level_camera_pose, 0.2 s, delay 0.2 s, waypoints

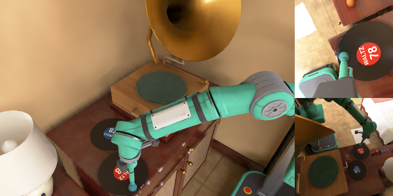R -54 830 431, 0 100 0, -59 0 81, 0. Camera 839, 0 66 75, 100 0 0
R487707358500600500441500581000

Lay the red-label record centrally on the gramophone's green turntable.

R491700361500600500441500581000
